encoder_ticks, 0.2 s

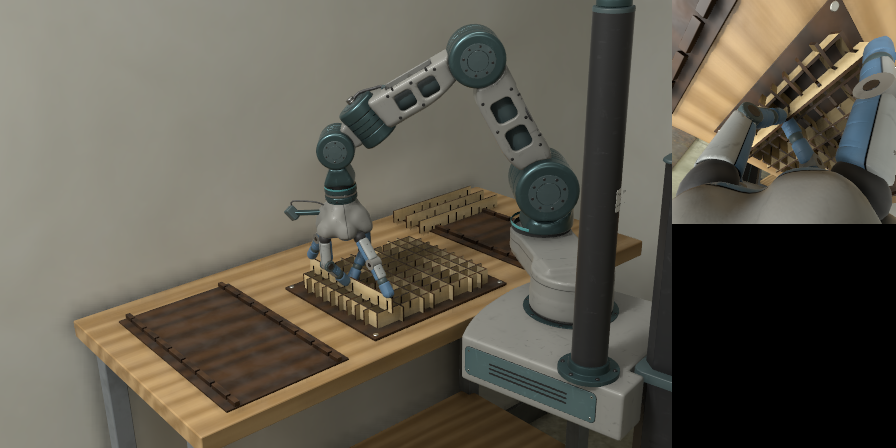R joints 41 -81 20 109 3 53 138, 464 114 58, -2 -5 -100, -17 -98 5, 0, tips 0 -8 156, 117 0 144, 0 8 157, -116 0 145. Torso joints 581. Base. Camera -581 1227 776, 64 -67 -37, -73 -68 -4
2515,1122,2276,3292,2077,2652,3622,0,0,-8,156,117,0,144,0,8,157,-116,0,145,581,0,0,2048

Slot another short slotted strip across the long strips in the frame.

2515,1121,2284,3297,2077,2638,3621,0,0,18,137,110,0,149,0,-34,117,-109,0,150,581,0,0,2048
